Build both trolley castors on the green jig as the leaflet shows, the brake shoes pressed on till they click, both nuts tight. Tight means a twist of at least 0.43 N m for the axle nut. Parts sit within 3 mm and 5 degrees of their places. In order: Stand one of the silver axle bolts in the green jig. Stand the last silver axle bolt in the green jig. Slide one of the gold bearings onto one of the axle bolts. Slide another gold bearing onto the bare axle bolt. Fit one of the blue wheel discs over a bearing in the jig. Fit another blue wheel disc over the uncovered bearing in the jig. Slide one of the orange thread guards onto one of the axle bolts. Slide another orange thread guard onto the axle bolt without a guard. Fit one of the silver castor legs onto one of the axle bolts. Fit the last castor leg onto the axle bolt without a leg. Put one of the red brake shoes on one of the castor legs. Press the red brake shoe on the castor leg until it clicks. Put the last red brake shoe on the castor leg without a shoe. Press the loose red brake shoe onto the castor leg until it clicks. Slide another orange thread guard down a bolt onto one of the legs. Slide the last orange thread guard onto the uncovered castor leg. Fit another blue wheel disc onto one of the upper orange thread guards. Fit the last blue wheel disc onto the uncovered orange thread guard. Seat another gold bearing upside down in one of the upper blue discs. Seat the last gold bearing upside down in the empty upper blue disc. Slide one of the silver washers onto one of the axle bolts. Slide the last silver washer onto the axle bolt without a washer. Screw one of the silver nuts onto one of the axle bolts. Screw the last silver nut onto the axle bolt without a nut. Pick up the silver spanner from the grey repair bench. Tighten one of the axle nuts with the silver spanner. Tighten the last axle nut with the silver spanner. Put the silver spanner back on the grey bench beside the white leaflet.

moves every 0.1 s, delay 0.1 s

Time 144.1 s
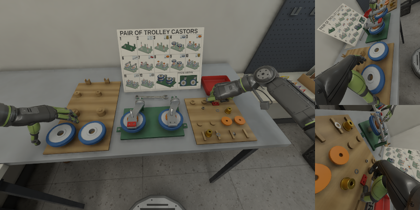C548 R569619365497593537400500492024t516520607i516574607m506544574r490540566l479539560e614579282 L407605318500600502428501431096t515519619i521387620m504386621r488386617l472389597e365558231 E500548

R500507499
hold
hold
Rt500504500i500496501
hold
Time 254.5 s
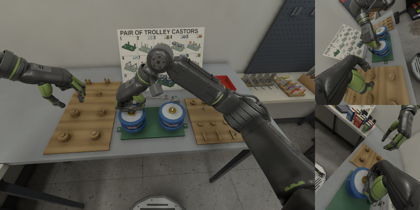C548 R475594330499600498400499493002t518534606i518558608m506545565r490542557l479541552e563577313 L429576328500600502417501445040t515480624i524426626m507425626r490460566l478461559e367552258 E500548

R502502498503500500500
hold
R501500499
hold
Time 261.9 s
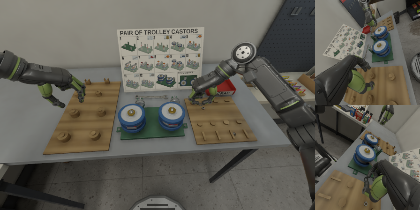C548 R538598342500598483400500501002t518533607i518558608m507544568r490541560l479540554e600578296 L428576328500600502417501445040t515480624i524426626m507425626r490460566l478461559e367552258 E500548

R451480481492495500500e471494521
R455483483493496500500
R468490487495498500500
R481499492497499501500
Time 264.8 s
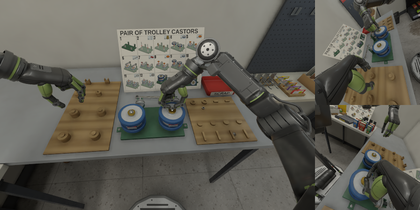C548 R512593333501597474400499493002t518533607i518558608m507544568r490541560l479540554e586577306 L429576328500600502417501445040t515480624i524426626m507425626r490460566l478461559e367552258 E500548

R501500497514500501500
R501499498513500501500
R501499498510500501500
R502499498506500501500
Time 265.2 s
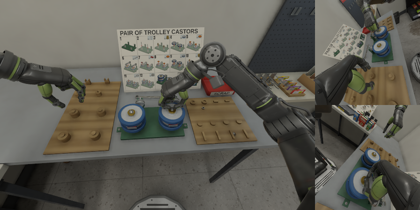C548 R512594333500600493400499493002t518533607i518558608m507544568r490541560l479540554e590578303 L429576328500600502417501445040t515480624i524426626m507425626r490460566l478461559e367552258 E500548

R501500499504500501500
R501500499504500501500
R501501499504500500500
R501501499503500500500
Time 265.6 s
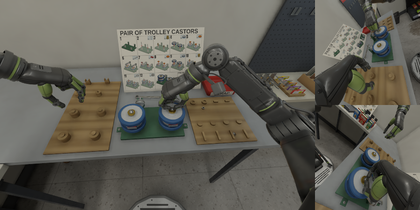C548 R512594333499600500400499493002t518533607i518558608m507544568r490541560l479540554e592579302 L428576328500600502417501445040t515480624i524426626m507425626r490460566l478461559e367552258 E500548

R501501498
R501500499501500500500
hold
R501499499
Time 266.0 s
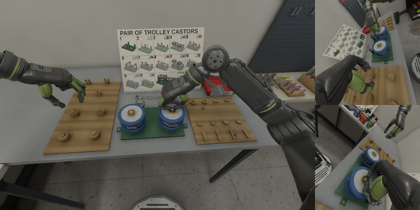C548 R512595333499600502400499493002t518533607i518558608m507544568r490541560l479540554e592579301 L428576328500600502417501445040t515480624i524426626m507425626r490460566l478461559e367552258 E500548

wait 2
Rt500501499
Rt500499500i500499500
Rt500498500i500502500
Rt500495502i499505500
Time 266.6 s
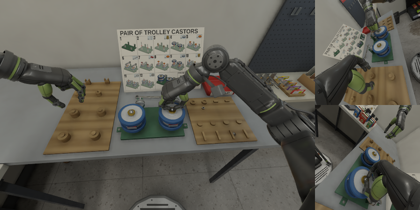C548 R512595333499600502400499493003t518533607i518558608m507544568r490541560l479540554e592579301 L429576328500600502417501445040t515480624i524426626m507425626r490460566l478461559e367552258 E500548

Rt500495501i499508500m500500502r500500502l500500501
Rt500497500m500500504r500500503l500499502
Rt500499499m500500505r500500504l500499504
Rt500500499l501499503
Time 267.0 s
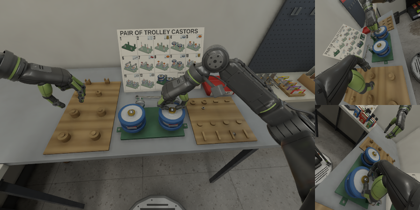C548 R512595333499600502400499493011t518528608i517565608m507544570r490540562l478540555e592579301 L429576328500600502417501445040t515480624i524426626m507425626r490460566l478461559e367552258 E500548

R501495499m500500502r500500502l500500502
R501486499r500500502l500500501
R507484502500499500500m500500501l500500501
R516490508500497500500
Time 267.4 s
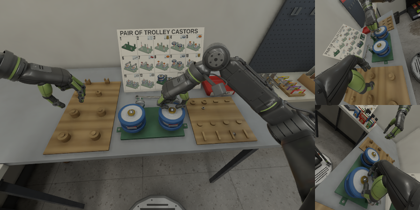C548 R512592333499600502400499493012t518528607i517566608m507543573r490540565l478539559e592578302 L428576328500600502417501445040t515480624i524426626m507425626r490460566l478461559e367552258 E500548

R528501515499494500500
R539510521499492500500
R546516525499491500500
R548518526499491500500
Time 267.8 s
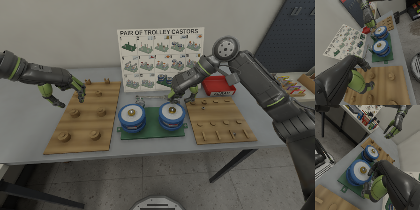C548 R523592340499600501401499485012t518528607i517566608m507543574r490540566l478539559e595577301 L429576328500600502417501445040t515480624i524426626m507425626r490460566l478461559e367552258 E500548

R547520526499491499500
R546522525500491499500
R540527522500492499500
R532534518500494499500
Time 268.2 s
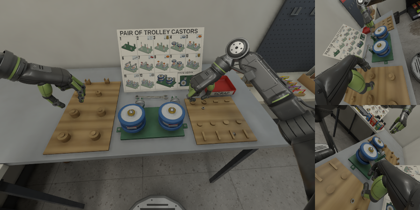C548 R543602351499600500404499472012t518528607i517566608m507543574r490540566l478539559e597576299 L428576328500600502417501445040t515480624i524426626m507425626r490460566l478461559e367552258 E500548

R521534511500496499500
R510527505
R503516501
hold
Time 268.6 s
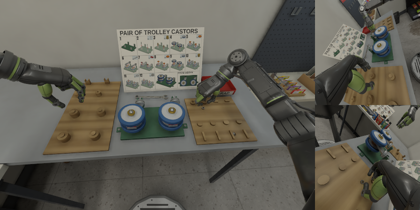C548 R553615357499600499406499466012t518528607i517566608m507543574r490540566l478539559e595578300 L428576328500600502417501445040t515480624i524426626m507425626r490460566l478461559e367552257 E500548

hold
hold
hold
R500504499500495500500
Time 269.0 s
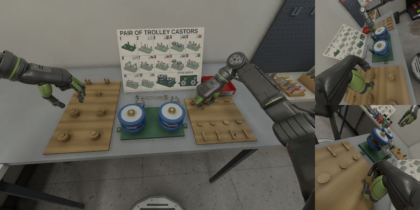C548 R553617357500600499406500466012t518528607i517566608m507543574r490540566l478539559e595579299 L428576328500600502417501445040t515480624i524426626m507425626r490460566l478461559e367552258 E500548

R500510499500491500500
R500513499500493500500
R500513499
R500508499
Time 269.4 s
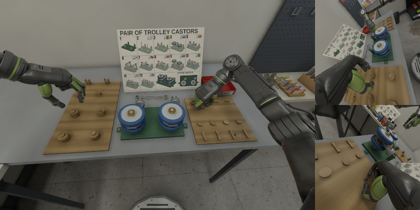C548 R553622357500600499409500458012t518528607i517566608m507543574r490540566l478539559e593580301 L428576328500600502417501445040t515480624i524426626m507425626r490460566l478461559e367552257 E500548

hold
hold
Rt500505500i501495501
hold
Ri500495500
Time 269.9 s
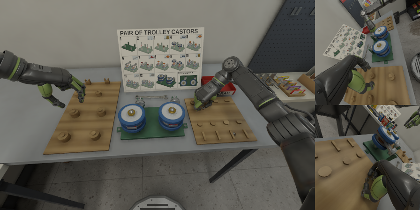C548 R552623357500600499409500458010t518529607i518565608m507543574r490540566l478539559e592580301 L428576328500600502417501445040t515480624i524426626m507425626r490460566l478461559e367552258 E500548

Rt500502500i500495500
Ri500495500
Rt500502500
Rt500500499i500499499
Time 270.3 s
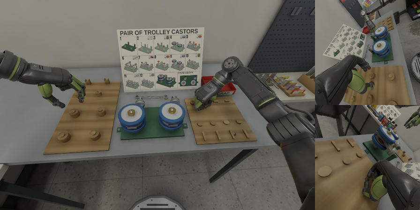C548 R552623357500600499409500458003t518533607i518558608m507543574r490540566l478539559e592580301 L428576328500600502417501445040t515480624i524426626m507425626r490460566l478461559e367552258 E500548

Rt500502498i500498498m500500498r500500498l501500498
R502496499m500500497r500500497
R501489499t500503498i500497499m500500497r500500497l501500497
R499475499t500503499m500500497r500500497e504488503
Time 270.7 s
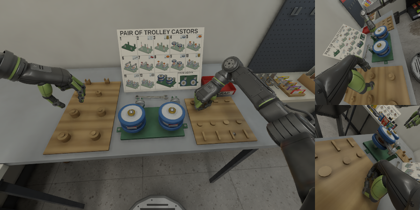C548 R553623357500600499409500458002t518534606i518558607m507544572r490540564l479539558e592580301 L428576328500600502417501445040t515480624i524426626m507425626r490460566l478461559e367552258 E500548

R494462497i500496499m500500497r500500497l500500498
R482453492500498500500m500500497r500500497l500500498
R469451488500497500500e495482509
R456459484500496500500i501495498m500500497r500501498l501501498e492482510
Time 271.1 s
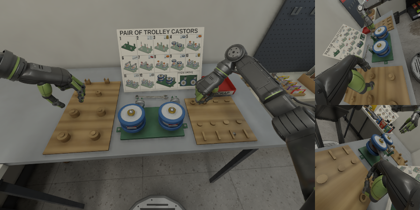C548 R549608356500600500410500457002t518534606i518558608m507544568r490540560l479539555e593575302 L428576328500600502417501445040t515480624i524426626m507425626r490460566l478461559e367552258 E500548

R447471480500496501500e485490512
R442483478499496501500e478498512
R440488478499495501500m500501499r500501499l500501499
R439490478500495500500
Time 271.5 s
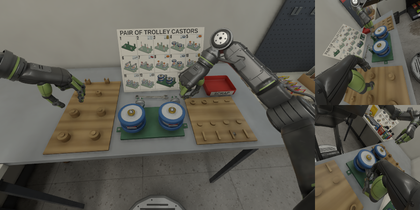C548 R527595348500600499412500452002t518534606i518558608m507544565r490541559l479540553e587570307 L428576328500600502417501445040t515480624i524426626m507425626r490460566l478461559e367552258 E500548

R439491478500496500500
R440490478500496501500
R440490477500495501500e462488512
R442490478500495501500e462482511
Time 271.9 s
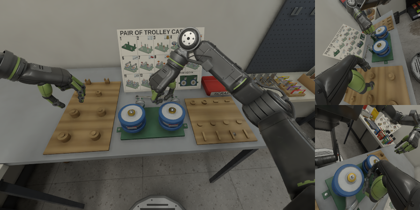C548 R500591339500600499416499446002t518534606i518558608m507545565r490542558l479541552e572570313 L429576328500600502417501445040t515480624i524426626m507425626r490460566l478461559e367552258 E500548

R446492480500496500500e461486507
R460498485500497501500
R476504490501498501500
R491505495
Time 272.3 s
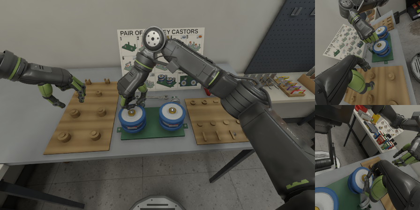C548 R477589331500600499420499440002t518534606i518558608m507545565r490542558l479541552e557564316 L429576328500600502417501445040t515480624i524426626m507425626r490460566l478461559e367552258 E500548

R499503498
R501502499
R501501499
R501500499
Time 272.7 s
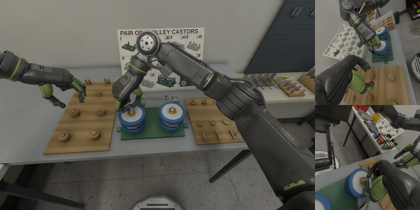C548 R474591330500600499420499440002t518534606i518558608m507545565r490542558l479541552e555566316 L429576328500600502417501445040t515480624i524426626m507425626r490460566l478461559e367552258 E500548

R501500499
hold
hold
hold
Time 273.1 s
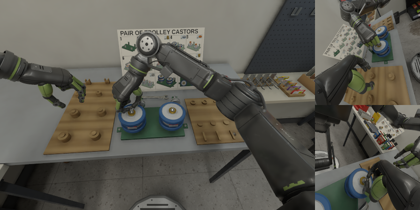C548 R474591330500600499420499440002t518534606i518558608m507545565r490542558l479541552e555566316 L429576328500600502417501445040t515480624i524426626m507425626r490460566l478461559e367552258 E500548

R501499499499500499500
R501500499498500499500
R501501499498500498500
R501501499
R501501499499500499500
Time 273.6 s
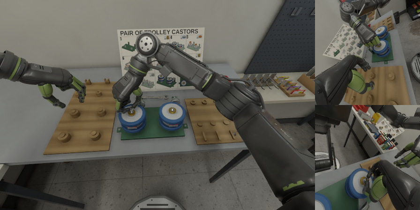C548 R475592330501600497420499440002t518534606i518558608m507545565r490542558l479541552e554566316 L429576328500600502417501445040t515480624i524426626m507425626r490460566l478461559e367552258 E500548

R501501499
R501501499
R501501499
R501501499
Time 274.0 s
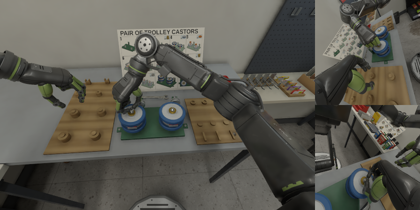C548 R475592330502600496420499440002t518534606i518558608m507545565r490542558l479541552e553566316 L429576328500600502417501445040t515480624i524426626m507425626r490460566l478461559e367552258 E500548

R502501499
hold
R501500498
R500500499t501502500i501495497r499501499
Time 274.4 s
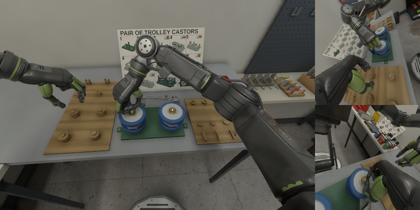C548 R475593330502600496420499440002t518534606i518558608m507545565r490542558l479541552e553566316 L429576328500600502417501445040t515480624i524426626m507425626r490460566l478461559e367552258 E500548

hold
R501500499
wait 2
Lt500501500i499498500m499501499
Lt500508502i498490502m499510495
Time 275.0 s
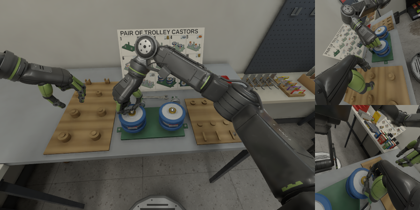C548 R474594330502600496420499440003t518533607i519557608m507545565r490542557l479541552e553567316 L429576328500600502417501445040t515480624i524426626m507425626r490460566l478461559e367552258 E500548

Lt500519501i496480501m498522480
Lt500526499i493475498m500528461
Lt500523497i494480496m501518458
Li496489497m501506474
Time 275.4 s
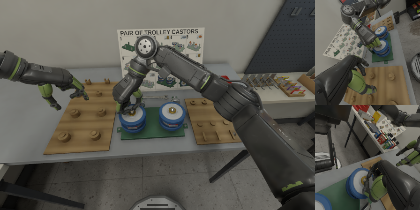C548 R475594330502600496420499440003t518533607i519557608m507545565r490542557l479541552e553567316 L429576328500600502417501445056t515499625i519405627m505450602r490460566l478461559e367552258 E500548

hold
Lm500500497
hold
R501499499500505500500t500505498i501494497m500500499 L495499498t501485501i500516501
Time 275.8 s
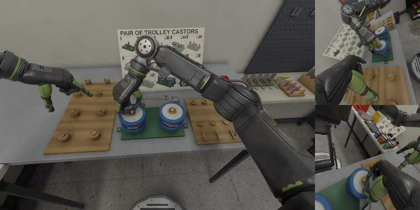C548 R475594330502600496420499440003t518533607i519557608m507545565r490542557l479541552e553567316 L429576328500600502417501445072t515512623i515394624m506456575r490460566l478461559e367552258 E500548

R502499499500515500500i501494496r500501499l500500499 L483501497t501483499i500518498
R503499500500528500500t500506497i501493496 L470502496t500485496i499514494
R503499500501541500500m500500499 L459503494t500489489i501513483
R503499500501549500500t501506498r500500499l500501499 L458504494t501489485i501511486
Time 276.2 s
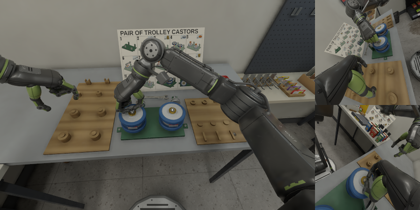C548 R475593330502600495406500467002t518533607i518557608m507545564r490543557l478541552e559568315 L419577327500600502417501445044t515494621i515415620m506456575r490460566l478461559e366552253 E500548

R503499499500551501500 L467503495t501488488i501510491
R502499499500551501500 L479501497t501488493i501510498
R502499499500551501500e502498500 L491500499t501490498i501505500
R501499498500551500500 Lt500497499i500505500
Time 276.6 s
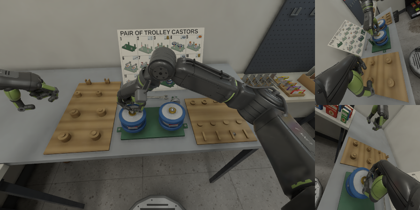C548 R476593330498600496408500540002t518533607i518557608m507545563r490543556l478542551e570568314 L406579326501600502417502445021t517478607i517430608m506456575r490460566l478461559e365550245 E500548

R501500497500552500500 Li500503500
R501500497501553500500 Lt500501500
R501499497501553500500e464477508 Lt500497500
R500499496500553500500e460456508
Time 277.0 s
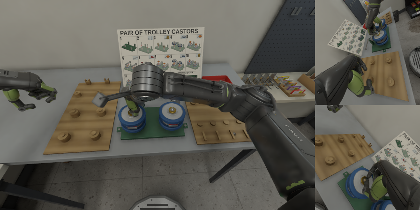C548 R476593330495600498462500592002t518533607i518557608m507545563r490543556l478542551e563567315 L406579326500600502417501445017t517476606i517433608m506456574r490460566l478461559e365550245 E500548

R501499497500553499500e456448505 Lt500498499i500503499m500500499
R501499497500553499500e452450498 Lt500501500i500501500m501500500
R501499497500553499500e452451492 Lt500498499i500503499m500500499
R500499497500554499500e454462488 Lt501499500i500499500m500500501
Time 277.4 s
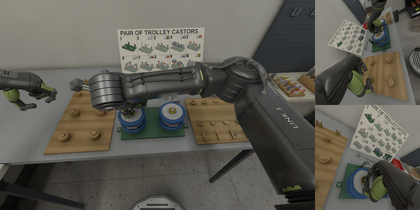C548 R475594329495600501538501592002t518534607i518557608m507545563r490543556l478542551e546548317 L406579326500600502417501445014t517474606i517434607m507456574r490460566l478461559e365550245 E500548

R500498497500554499500e456477486
R500498497500550500500
R500498498500540500500
R500498498500527500500t500504498i501495497
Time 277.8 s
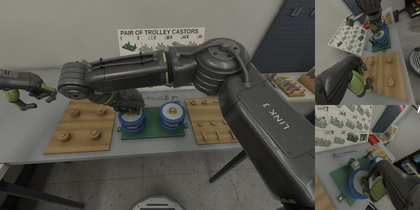C548 R476594329498600504591500541002t518534607i518557608m507545563r490543556l478542551e529536312 L407579326500600502417501445013t518473606i517433607m506456575r490460566l478461559e365550245 E500548

R501498498500513500500t500501500i500499500
Rt500498500i500502500
R501499499t500496500i499504500
Rt500494500i499507500m500500501r500500501l500500501
